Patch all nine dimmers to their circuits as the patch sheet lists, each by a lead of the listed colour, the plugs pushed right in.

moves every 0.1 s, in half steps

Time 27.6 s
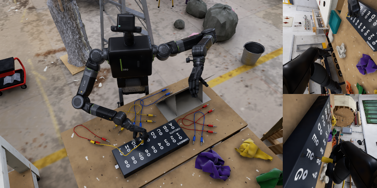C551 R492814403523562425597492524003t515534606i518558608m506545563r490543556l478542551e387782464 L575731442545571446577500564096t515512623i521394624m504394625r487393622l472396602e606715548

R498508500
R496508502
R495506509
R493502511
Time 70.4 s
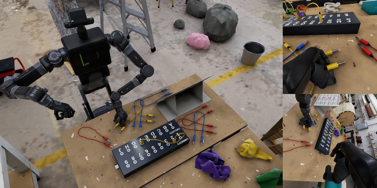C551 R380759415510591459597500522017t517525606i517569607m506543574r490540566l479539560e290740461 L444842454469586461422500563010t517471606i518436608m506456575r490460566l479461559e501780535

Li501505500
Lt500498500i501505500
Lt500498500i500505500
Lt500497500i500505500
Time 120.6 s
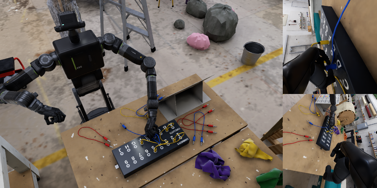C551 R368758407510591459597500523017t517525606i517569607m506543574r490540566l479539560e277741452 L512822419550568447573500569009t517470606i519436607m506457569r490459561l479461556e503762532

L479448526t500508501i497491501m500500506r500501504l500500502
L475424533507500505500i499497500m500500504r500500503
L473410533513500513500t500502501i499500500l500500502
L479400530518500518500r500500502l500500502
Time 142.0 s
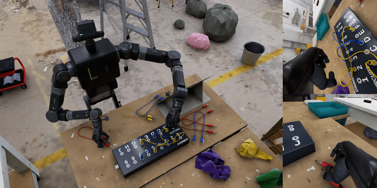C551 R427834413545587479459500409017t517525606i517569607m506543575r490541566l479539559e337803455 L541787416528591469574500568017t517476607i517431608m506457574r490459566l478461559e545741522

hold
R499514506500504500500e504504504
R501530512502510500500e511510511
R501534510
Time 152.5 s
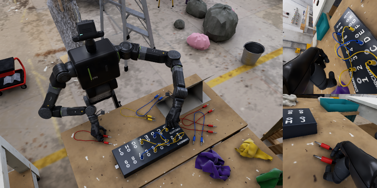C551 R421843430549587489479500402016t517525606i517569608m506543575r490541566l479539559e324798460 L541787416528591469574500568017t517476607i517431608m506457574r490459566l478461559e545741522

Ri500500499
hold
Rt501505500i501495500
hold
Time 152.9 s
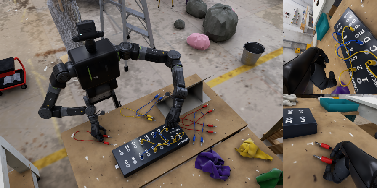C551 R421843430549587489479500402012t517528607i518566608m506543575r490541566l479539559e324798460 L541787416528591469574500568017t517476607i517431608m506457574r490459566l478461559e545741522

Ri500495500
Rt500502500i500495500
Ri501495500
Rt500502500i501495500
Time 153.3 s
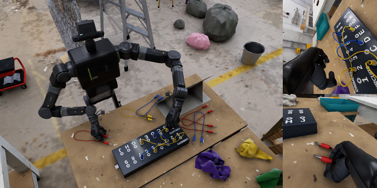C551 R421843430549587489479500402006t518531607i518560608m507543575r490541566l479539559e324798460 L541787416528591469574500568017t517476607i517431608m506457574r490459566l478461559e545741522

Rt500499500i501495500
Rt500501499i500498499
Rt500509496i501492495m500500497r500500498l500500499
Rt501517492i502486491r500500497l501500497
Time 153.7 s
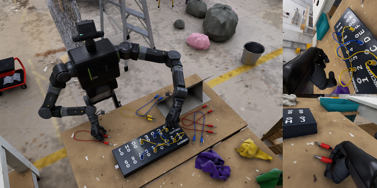C551 R421843430548587489479500402004t517532606i519558607m507543573r490541565l479539559e324798460 L541787416528591469574500568017t517476607i517431608m506457574r490459566l478461559e545741522

Rt502518491i503484490m500500497r500500497
Rt502517491m500500497r500500497l501501497
Rt503516492i501485491m500500497r500500497
Rt502511495i501489494m500500497r500500497l500500498
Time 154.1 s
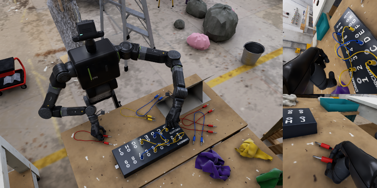C551 R421843430549587489479500402002t517533606i519558607m507543569r490541561l479540555e324798460 L541787416528591469574500568017t517476607i517431608m506457574r490459566l478461559e545741522

Rt502507497i501492497m500500497r500500497l500500498
R500496500500498500500i501492496m500500497l500500498
R500482500500492500500t501507496m500500497r500501497l500501498
R500468500500482500500m500500497l500501498e483476470
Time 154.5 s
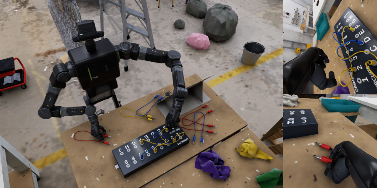C551 R421841430549587491482500402003t518533606i519558608m507544565r490541558l479540553e324797460 L541787416528591469574500568017t517476607i517431608m506457574r490459566l478461559e545741522

R498466498500472500500
R498472498500464502500m500501498r499501498l500501499
R500478498500460502500
R500478500500458502500
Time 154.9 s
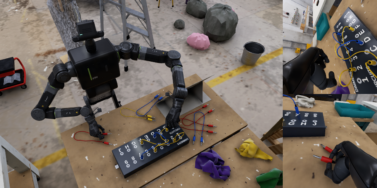C551 R422836430548587503507500400003t518533606i518558608m507544563r490542556l478541551e318789451 L541787416528591469574500568017t517476607i517431608m506457574r490459566l478461559e545741522

R500478498500460502500t501508496i502490495r500501499
R500476498500460504500
R500476500500460504500t501509495i502489494
R502476500498458504500t501510495
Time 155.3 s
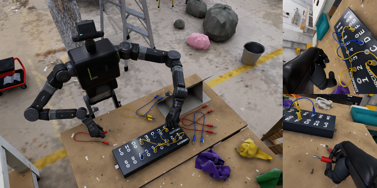C551 R421831431543589516534500406003t518533606i520558608m507545563r490543556l478541551e314780443 L541787416528591469574500568017t517476607i517431608m506457574r490459566l478461559e545741522

R502476498498458504500t501511495i501488493
R502476496498460504500t501512494i501486492
R502474496496460504500t502514492i503485490e498450458
R504474498495460507500t502515492i503484490
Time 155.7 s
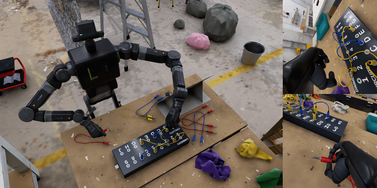C551 R422827430534591525560500420003t517533606i520558608m507545563r490543556l478541551e313770435 L541787416528591469574500568017t517476607i517431608m506457574r490459566l478461559e545741522

R504472496495460507500t502517491i501483489
R504472496495460507500t502513493i502486492m500501499
R505472493494460505500
R507472493493460507500
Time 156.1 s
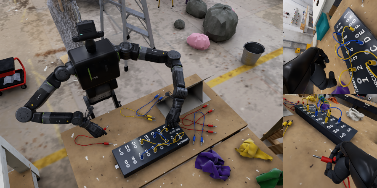C551 R423821429522593529579500439003t518533606i518558608m507545562r490543556l478541551e314763428 L541787416528591469574500568017t517476607i517431608m506457574r490459566l478461559e545741522

R507470493491462507500
R509470493489462507500m500500501
R509470491486462505500
R511468491486462505500
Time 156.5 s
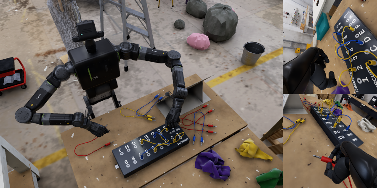C551 R424816427510596525593500462003t518533606i518558608m507545563r490543556l478541551e318758423 L541787416528591469574500568017t517476607i517431608m506457574r490459566l478461559e545741522

R511466489485462506500
R513466489482462504500
R513466487482464504500
R515466486480466504500
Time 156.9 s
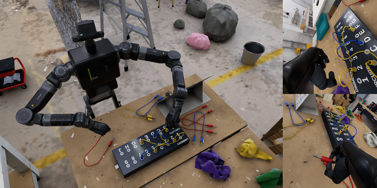C551 R427809424502599515599500487003t518533606i518558608m507546563r490543556l478541551e323755418 L541787416528591469574500568017t517476607i517431608m506457574r490459566l478461559e545741522

R516462484478466502500
R516462482476466501500
R516460480476468499500
R518460480474470497500
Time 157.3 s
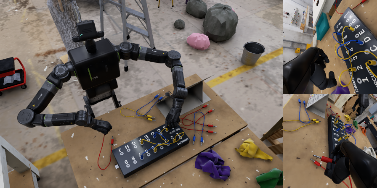C551 R430802419500600499599500511003t518533606i518558608m507546563r490543556l478541551e328752414 L541787416528591469574500568017t517476607i517431608m506457574r490459566l478461559e545741522

R522458478471472495500e520478484
R523460473469474495500
R527460469469476493500
R531462467469476491500
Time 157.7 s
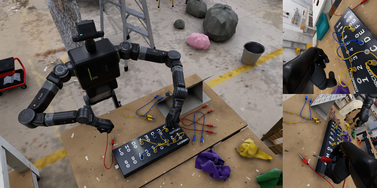C551 R436794412506597478596500528003t518533606i518558608m507546563r490543556l478541551e332748411 L541787416528591469574500568017t517476607i517431608m506457574r490459566l478461559e545741522

R534464462466478487500
R538470458466482487500
R543484449466484485500t501514492i503485490
R548496443464486484500
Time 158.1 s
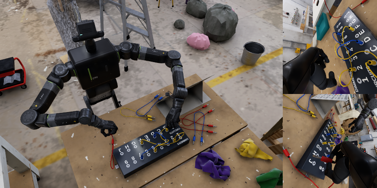C551 R445789402519589458591500541003t517533606i519558608m507546563r490543556l478541551e337748409 L541787416528591469574500568017t517476607i517431608m506457574r490459566l478461559e545741522

R552514438464488484500t501515492
R554530438464490482500t502516491i503483489
R548556443466492481500
R541578453470496483500
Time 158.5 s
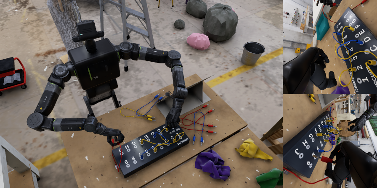C551 R456797389532573440588500547003t517534606i518558608m507546563r490543556l478541551e342754409 L541787416528591469574500568017t517476607i517431608m506457574r490459566l478461559e545741522

R527588471481498490500
R512580485
R504552496
R500522500498500498500
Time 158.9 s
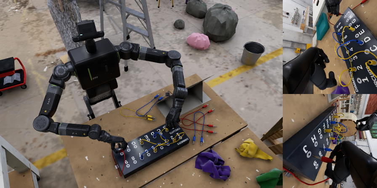C551 R459810386534569436588500547003t517534606i518558608m507546563r490543556l478541551e346764411 L541787416528591469574500568017t517476607i517431608m506457574r490459566l478461559e545741523

hold
hold
hold
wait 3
R496496502
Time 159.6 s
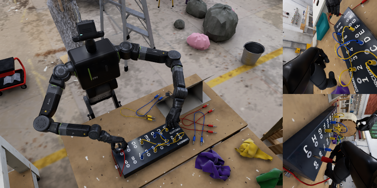C551 R459811386535568435588500547003t517534606i518558608m507546563r490543556l478541551e346764412 L541787416528591469574500568017t517476607i517431608m506457574r490459566l478461559e545741522

hold
hold
hold
R502506500499500494500
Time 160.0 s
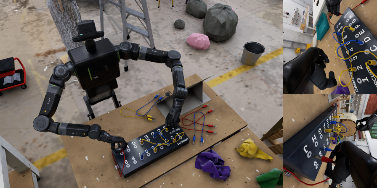C551 R459810386535568435588500547003t517534606i518558608m507546563r490543556l478541551e346764412 L541787416528591469574500568017t517476607i517431608m506457574r490459566l478461559e545741522

R502512498499500490500
R500516500499500492500
R498512500
R498510502
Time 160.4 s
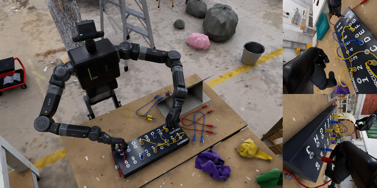C551 R460813385538566435588496547003t517534606i518558608m507546563r490543556l478541551e345767413 L541787416528591469574500568017t517476607i517431608m506457574r490459566l478461559e545741522

R498508500
R498508502
R496508504
R495504509
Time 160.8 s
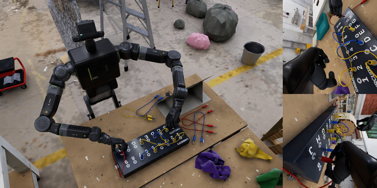C551 R460816386538566435588496547003t517534606i518558608m507546563r490543556l478541551e345768414 L541787416528591469574500568017t517476607i517431608m506457574r490459566l478461559e545741522

R493500511
R493498509
Rt502515492i504485490
Rt501510495i502488493m500500499r500501499l500501499
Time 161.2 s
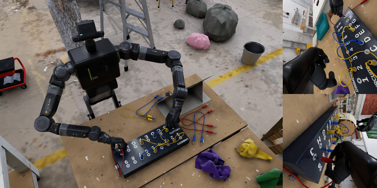C551 R459816387538566435588496547003t517533606i518558608m507546563r490543556l478542551e344769414 L541787416528591469574500568017t517476607i517431608m506457574r490459566l478461559e545741522

Rt501507497i502491495
hold
R494502505
R491510511500500504500
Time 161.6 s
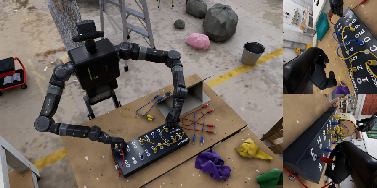C551 R459816387538566435588496547004t517533607i519558608m507546562r490544555l478542550e344769414 L541787416528591469574500568017t517476607i517431608m506457574r490459566l478461559e545741522

R489522511501500506500
R493532507501500508500t501509495i502489494m500500501r500500501l500499501
R494540503t501511495i502488493
R496540500502500504500t502513493i502486492
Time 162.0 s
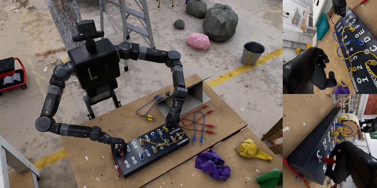C551 R458821388535568435588499547003t515534606i518558608m507545563r490544556l478542551e345770415 L541787416528591469574500568017t517476607i517431608m506457574r490459566l478461559e545741522

R494534501t504515492i503484491l501500500
Rt504516491i503483490
Rt504517491i503482489
hold
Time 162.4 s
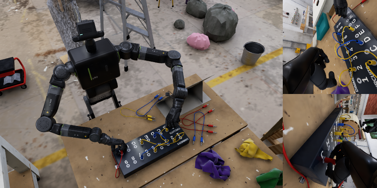C551 R458823388535568436588499547003t515534606i518558608m507546563r490544556l478542551e345771415 L541787416528591469574500568017t517476607i517431608m506457574r490459566l478461559e545741522

hold
hold
hold
hold
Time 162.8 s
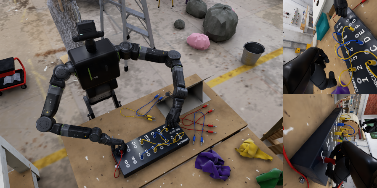C551 R458823388535568436588499547003t515534606i518558608m507546563r490544556l478542551e345771415 L541787416528591469574500568017t517476607i517431608m506457574r490459566l478461559e545741522

hold
hold
R496520500
R496530500
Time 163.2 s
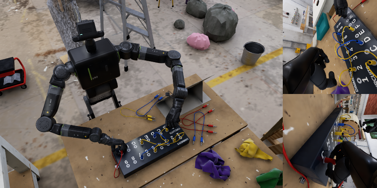C551 R458824388536568436588499547003t515534606i518558608m507546563r490544556l478542551e345772416 L541787416528591469574500568017t517476607i517431608m506457574r490459566l478461559e545741522

R496530502
hold
hold
hold
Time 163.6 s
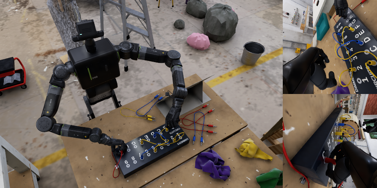C551 R458824388536568436588498547003t514534605i518558608m507546563r490544556l478542551e345772416 L541787416528591469574500568017t517476607i517431608m506457574r490459566l478461559e545741522

hold
hold
R496522500
R496514502500500504500t505514493i503485491m500499501r500499501l500500501
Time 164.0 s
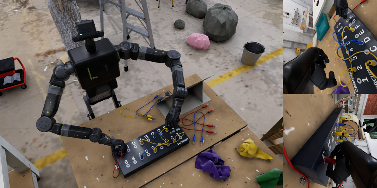C551 R458824388536568436588498548003t514534605i518558608m507546563r490544556l478542551e345772416 L541787417528591469574500568017t517476607i517431608m506457574r490459566l478461559e545741522

R498506502t504505498i501496496m500498504r500499502l501498502
R498500502t502495501i499507499m500499506r500496506l501497505
R496494504t502494500i499510500m500499509r500498506l500498505 L494498501500502500500
R492472517t502492500i499511500m499500509r500499506l500499504 L468500501502514502500
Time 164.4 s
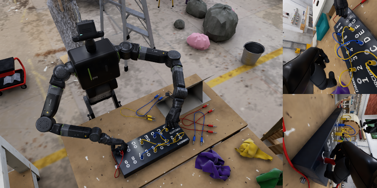C551 R457824389535568436588500548011t517529606i518566608m507543570r490540561l478539556e345772416 L540787416528591468575500567017t517476607i517431608m506457574r490459566l478461559e545741522

R485446530500502500500t501494500i499506500m499500508r500500505 L438504501502528502500
R480418538500506500500i499501500m500500504r500500504l501500502 L412508501504538504500
R476402537502512502500i500499500m500500501e477474492 L400508503509540505500
R473394527504514502500m500500499l500500502 L394508501513538505500
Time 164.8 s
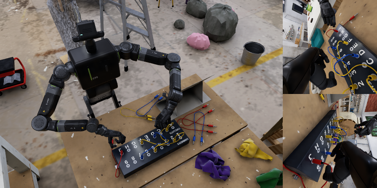C551 R453807396531569435590500543017t518524606i517569608m506544575r490540566l479539558e340769416 L522789416517593467589500546017t517476607i517431608m506457574r490459566l478461559e544743518

R467396516504516502500 L389510498515536506500e484504445
R452402501506516503500 L385510498517532508500
R435414491508514503500 L387510500519528506500
R421422480511512505500 L385510500521524506500
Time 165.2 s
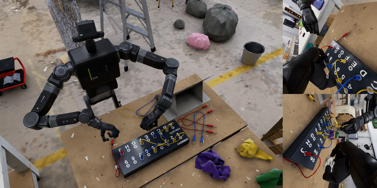C551 R442789396523573435594500533017t517524606i517569607m506543574r490540566l478539559e333759414 L499792416506597476597500525017t517476607i517431608m506457574r490459566l478461559e540745507

R413430473511510505500 L383510500523522506500
R412436469513510505500 L383510500525518505500e460500424
R412436469515510504500 L383510498524514503500e454496422
R412438469519508504500 L387508498524512503500e450500429
